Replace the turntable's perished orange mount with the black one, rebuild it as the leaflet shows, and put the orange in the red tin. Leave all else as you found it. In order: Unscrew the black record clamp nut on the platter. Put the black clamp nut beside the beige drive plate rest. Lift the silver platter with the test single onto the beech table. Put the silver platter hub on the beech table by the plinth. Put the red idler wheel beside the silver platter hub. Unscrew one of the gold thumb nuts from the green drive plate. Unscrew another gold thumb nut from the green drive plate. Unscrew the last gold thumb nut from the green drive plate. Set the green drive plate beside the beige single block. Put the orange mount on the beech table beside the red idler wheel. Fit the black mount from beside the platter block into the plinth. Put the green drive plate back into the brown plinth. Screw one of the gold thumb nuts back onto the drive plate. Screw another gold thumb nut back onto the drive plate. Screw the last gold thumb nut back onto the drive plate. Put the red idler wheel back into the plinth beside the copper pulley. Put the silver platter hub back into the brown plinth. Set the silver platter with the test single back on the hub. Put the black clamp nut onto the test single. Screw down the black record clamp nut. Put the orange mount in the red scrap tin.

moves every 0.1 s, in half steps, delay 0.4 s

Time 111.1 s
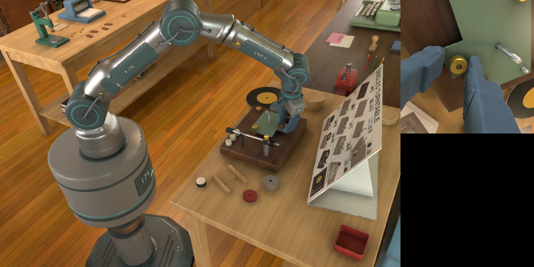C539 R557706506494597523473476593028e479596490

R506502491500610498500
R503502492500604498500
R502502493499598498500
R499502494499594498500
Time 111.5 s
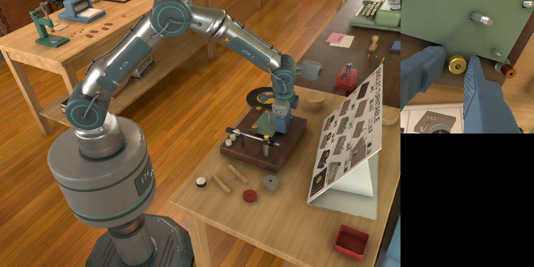C539 R560706505515597518564476573028e472587490

R500502493502594499500
R498502493500596500500
R497502493498596499503
R494502495498602499503
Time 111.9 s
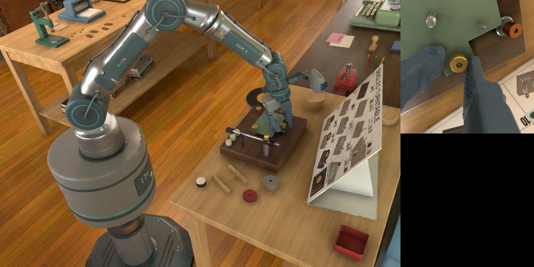C539 R561706502523597505595476520028e470585493

R491502494498608500496
R492504498498580500500
R496506501498536498484
hold
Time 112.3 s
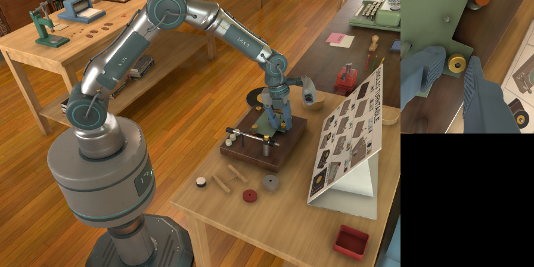C539 R560706500521597489585477453028e471586497

R496500499
hold
R496500499500500500493
R496500499500500500504
